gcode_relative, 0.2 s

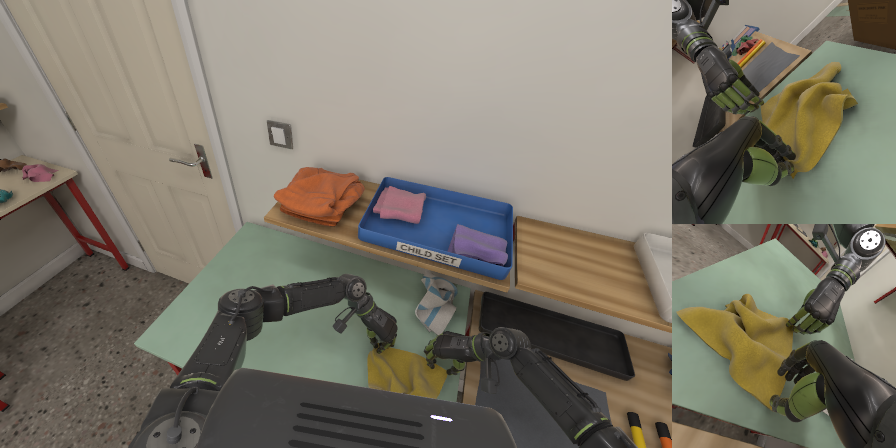R 504 -109 52, 0 0 -100, 11 99 0, 29, tips 15 25 125, 21 69 126, 4 69 125, -12 70 122, -28 72 109. L 508 66 32, 0 1 -100, 9 100 1, 0, tips 14 -39 125, 24 -52 126, 3 -51 127, -13 -47 121, -28 -49 109. Base. Camera 29 4 923, 69 28 -67, 38 -93 0

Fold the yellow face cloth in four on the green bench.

T1 G91 G1 X8.1 Y4.7 Z-13.0 A-0.5 B0.0 C0.4 S29.5
T2 G91 G1 X0.0 Y0.4 Z0.0
